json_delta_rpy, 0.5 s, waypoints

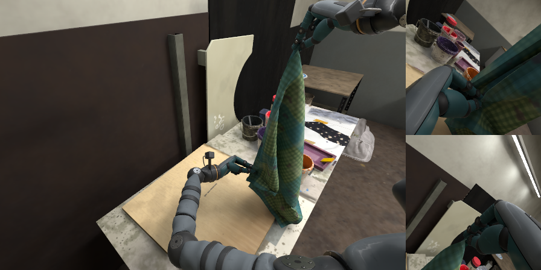R 467 88 694, 59 18 -79, 75 23 62, 0, tips 14 42 125, 24 47 125, 5 47 125, -10 43 56, -22 42 51. L 486 147 244, -30 -93 -21, -95 31 0, 0, tips 16 -42 125, 25 -49 125, 5 -47 125, -10 -43 56, -22 -42 51. Camera -48 347 803, 81 -2 -58, -5 -100 -3

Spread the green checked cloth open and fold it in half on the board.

{"right": {"position": {"x": -0.2, "y": 0.2, "z": 0.2}, "thumb": {"thumb_x": 2.4, "thumb_y": 18.8, "thumb_z": -7.1}, "index": {"index_x": -3.1, "index_y": -8.2, "index_z": -3.5}, "middle": {"middle_x": -0.1, "middle_y": -7.5, "middle_z": -3.5}, "ring": {"ring_x": -0.4, "ring_y": -0.4, "ring_z": 0.1}, "little": {"little_x": 0.6, "little_y": -0.8, "little_z": 0.6}}, "left": {"position": {"x": -0.1, "y": 0.0, "z": -0.1}, "thumb": {"thumb_x": 1.2, "thumb_y": -17.1, "thumb_z": -6.8}, "index": {"index_x": -3.7, "index_y": 8.4, "index_z": -3.2}, "middle": {"middle_x": 0.6, "middle_y": 5.9, "middle_z": -4.2}, "ring": {"ring_x": -0.1, "ring_y": -0.2, "ring_z": -0.1}, "little": {"little_x": 0.5, "little_y": 0.4, "little_z": 0.3}}}
